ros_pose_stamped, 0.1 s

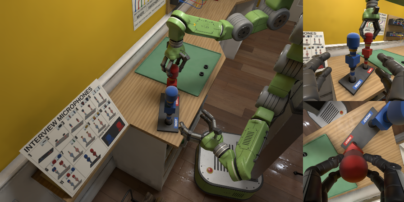R 486 21 243, 0 0 -100, 67 74 0, 38, tips 19 -27 146, 18 28 146, -18 28 146, -18 -27 146. L 366 276 205, 70 -71 0, -71 -70 0, 100, tips 19 58 147, 18 -58 146, -18 -58 147, -18 58 147. Base. Camera 435 830 946, 12 -64 -76, -98 -20 0
right_pose: {position: {x: 0.4860, y: 0.0209, z: 0.2433}, orientation: {x: 0.361, y: 0.933, z: -0.001, w: 0.000}}
right_gripper: {position: 0.0383}
right_thumb: {thumb_x: 0.0193, thumb_y: -0.0265, thumb_z: 0.1459}
right_index: {index_x: 0.0184, index_y: 0.0278, index_z: 0.1461}
right_middle: {middle_x: -0.0184, middle_y: 0.0276, middle_z: 0.1460}
right_ring: {ring_x: -0.0184, ring_y: -0.0274, ring_z: 0.1463}
left_pose: {position: {x: 0.3655, y: 0.2762, z: 0.2051}, orientation: {x: 0.653, y: -0.272, z: 0.652, w: 0.274}}
left_gripper: {position: 0.1000}
left_thumb: {thumb_x: 0.0188, thumb_y: 0.0583, thumb_z: 0.1468}
left_index: {index_x: 0.0184, index_y: -0.0578, index_z: 0.1465}
left_middle: {middle_x: -0.0184, middle_y: -0.0580, middle_z: 0.1468}
left_ring: {ring_x: -0.0184, ring_y: 0.0585, ring_z: 0.1467}
base: {forward: 0.0000, left: 0.0000, turn_left: 0.000}

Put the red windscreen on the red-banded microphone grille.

right_pose: {position: {x: 0.4852, y: 0.0215, z: 0.2416}, orientation: {x: 0.361, y: 0.933, z: 0.000, w: 0.000}}
right_gripper: {position: 0.0233}
right_thumb: {thumb_x: 0.0187, thumb_y: -0.0105, thumb_z: 0.1405}
right_index: {index_x: 0.0204, index_y: 0.0018, index_z: 0.1371}
right_middle: {middle_x: -0.0164, middle_y: 0.0026, middle_z: 0.1380}
right_ring: {ring_x: -0.0164, ring_y: -0.0014, ring_z: 0.1373}
left_pose: {position: {x: 0.3655, y: 0.2760, z: 0.2051}, orientation: {x: 0.653, y: -0.273, z: 0.652, w: 0.274}}
left_gripper: {position: 0.1001}
left_thumb: {thumb_x: 0.0189, thumb_y: 0.0583, thumb_z: 0.1468}
left_index: {index_x: 0.0184, index_y: -0.0579, index_z: 0.1468}
left_middle: {middle_x: -0.0184, middle_y: -0.0585, middle_z: 0.1467}
left_ring: {ring_x: -0.0184, ring_y: 0.0582, ring_z: 0.1467}
base: {forward: 0.0001, left: 0.0001, turn_left: 0.000}
